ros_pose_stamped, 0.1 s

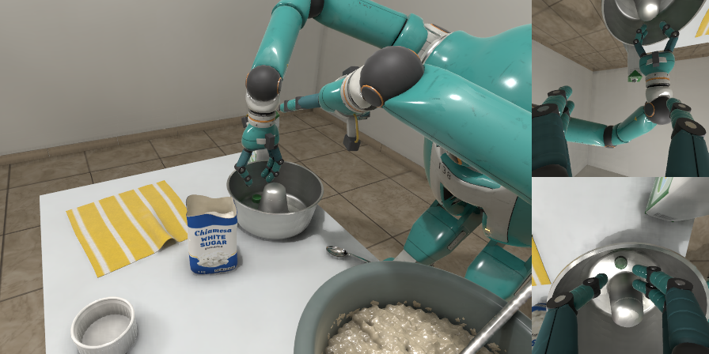R 482 -292 77, -1 -3 -100, -100 -5 1, 34, tips 0 -26 146, 12 25 147, -12 25 147. L 429 -152 298, -29 -81 -51, 93 -36 4, 126, tips 0 75 145, 12 -74 147, -12 -74 147. Camera 837 320 531, -44 -72 -54, -87 49 6
right_pose: {position: {x: 0.4822, y: -0.2922, z: 0.0771}, orientation: {x: 0.724, y: -0.690, z: 0.007, w: 0.015}}
right_gripper: {position: 0.0336}
right_thumb: {thumb_x: 0.0000, thumb_y: -0.0261, thumb_z: 0.1459}
right_index: {index_x: 0.0115, index_y: 0.0246, index_z: 0.1468}
right_middle: {middle_x: -0.0115, middle_y: 0.0246, middle_z: 0.1468}
left_pose: {position: {x: 0.4291, y: -0.1518, z: 0.2977}, orientation: {x: 0.720, y: 0.484, z: -0.400, w: 0.294}}
left_gripper: {position: 0.1261}
left_thumb: {thumb_x: 0.0000, thumb_y: 0.0751, thumb_z: 0.1455}
left_index: {index_x: 0.0115, index_y: -0.0740, index_z: 0.1466}
left_middle: {middle_x: -0.0115, middle_y: -0.0740, middle_z: 0.1466}

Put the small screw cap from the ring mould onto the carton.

right_pose: {position: {x: 0.4817, y: -0.2949, z: 0.0589}, orientation: {x: 0.722, y: -0.692, z: 0.007, w: 0.015}}
right_gripper: {position: 0.0338}
right_thumb: {thumb_x: 0.0000, thumb_y: -0.0260, thumb_z: 0.1460}
right_index: {index_x: 0.0115, index_y: 0.0249, index_z: 0.1469}
right_middle: {middle_x: -0.0115, middle_y: 0.0249, middle_z: 0.1469}
left_pose: {position: {x: 0.4291, y: -0.1519, z: 0.2976}, orientation: {x: 0.721, y: 0.484, z: -0.400, w: 0.294}}
